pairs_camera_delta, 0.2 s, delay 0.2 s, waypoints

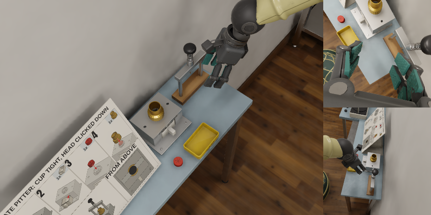R 149 -104 1089, -27 51 82, -3 -85 52, 70. Camera 1118, -9 -50 -86

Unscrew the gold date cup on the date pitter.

position x=-38 y=+35 z=-8 rotation rx=+1.0 ry=+12.3 rz=+7.1
